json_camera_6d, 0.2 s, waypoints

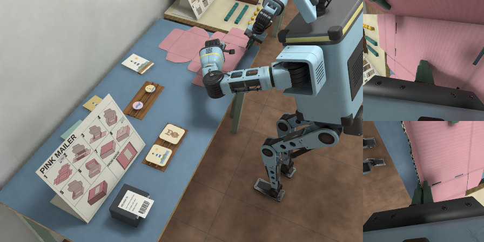R 382 -424 1896, -22 52 82, -85 -51 10, 3. L 224 -360 1881, 31 7 95, -36 93 5, 0. Base. Camera 2041, 0 -64 -77
{"right": {"position": [0.382, -0.424, 1.896], "rotation": [-0.474, 0.679, -0.561, -0.852, -0.514, 0.097], "gripper": 0.003}, "left": {"position": [0.224, -0.360, 1.881], "rotation": [0.878, 0.360, -0.316, -0.364, 0.930, 0.048], "gripper": 0.000}, "base": [0.000, 0.000, 0.000]}

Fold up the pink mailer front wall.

{"right": {"position": [0.383, -0.410, 1.886], "rotation": [-0.526, 0.656, -0.541, -0.823, -0.554, 0.129], "gripper": 0.000}, "left": {"position": [0.224, -0.357, 1.880], "rotation": [0.856, 0.386, -0.343, -0.394, 0.918, 0.051], "gripper": 0.000}, "base": [0.000, 0.000, 0.000]}
